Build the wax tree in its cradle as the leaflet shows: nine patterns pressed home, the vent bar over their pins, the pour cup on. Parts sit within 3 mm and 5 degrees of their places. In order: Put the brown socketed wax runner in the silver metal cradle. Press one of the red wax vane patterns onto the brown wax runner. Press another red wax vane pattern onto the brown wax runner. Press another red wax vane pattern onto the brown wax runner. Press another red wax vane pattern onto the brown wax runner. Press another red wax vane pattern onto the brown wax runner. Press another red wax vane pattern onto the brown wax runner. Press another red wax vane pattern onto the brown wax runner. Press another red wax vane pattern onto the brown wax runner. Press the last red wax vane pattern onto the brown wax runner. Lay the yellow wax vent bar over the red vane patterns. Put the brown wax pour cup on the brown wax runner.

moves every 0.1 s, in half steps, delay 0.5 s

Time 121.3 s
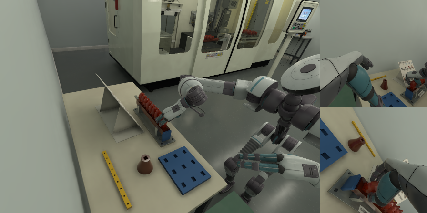C536 R522665437476587542414501449037t521529653i534586654m509586654e565647538 L592618339451565558587539530119t521514652i530370654m506370654e709685300

R510468484t500494500i499507500m500507500
R515454478i499506500
R514454476t500502500i499498500m500498500
R509468482t501506500i500497500m500497500
R505484491t501518497i499492499m500492498
R502494498t500502500i500500501m500499500
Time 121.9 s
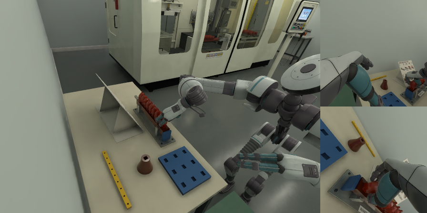C536 R522663436476587542414501449044t521525653i535589654m509590654e564646535 L592618340451565558587539530119t521514652i530370654m506370654e709685300

Rt500501500i500500501m500499500
Rt501510498i500494499m500494499
R500500500t500497501i500499500m500500501
hold
R500492500e501506496 L500492500e506488499
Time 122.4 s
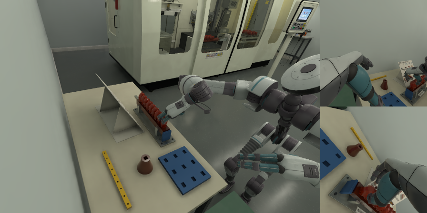C536 R525655432476587542414501449035t522533652i533588654m509588653e561644530 L592618339451565558587539530119t521514652i530370654m506370654e709685300

R500476500e502510488 L502476502e510470498
R500462500t500499500e504506483 L502460502e512454496
R502452502500500502500e505500479 L502452502e508448497
R502442502e503492477 L502442500e503442495
R500448500e503486479 L500446500e504446497
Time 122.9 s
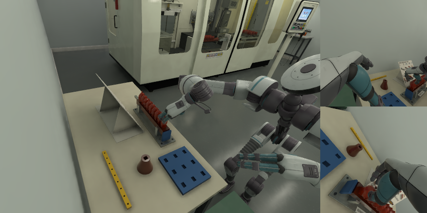C536 R525654432476587543414501449038t522529653i533588655m509588654e561645529 L592618340451565559587539530119t521514652i530370654m506370654e709684300

R500456498500500500500e504480485 L500454500498500502500e506452499
R500458498e504478487 L500460500e506456501
R500458500e505472491 L500458498500500500500e504456501
R500458500e505466493 L500458500e504454501
R500458500e505464495 L500458500e506454501
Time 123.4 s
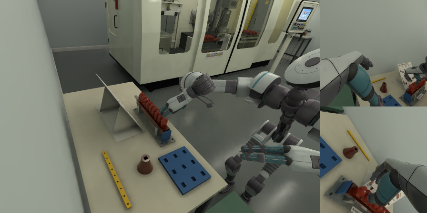C536 R525642432475587542414500449040t521528653i533588655m509588655e562644524 L593606340451565558587539530119t521514652i530370654m506370654e710670299

R500456500e505462495 L500458500e506454501
R500460500e506464497 L500460500e507456503
R500462500e508466497 L500460500e509456503
R500468500e508468499 L500466498e511458504
R500480500e510472502 L498480498e515466506
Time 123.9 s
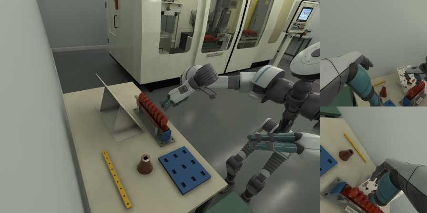C536 R525631432476588542414500449040t521528653i533588655m509588655e564636522 L593594340451565558587539530119t521514652i530370654m506370654e712658299

R500496500 L498498498
L498506498502500498500
R498504498502500498500
R498496498 L498494500
hold
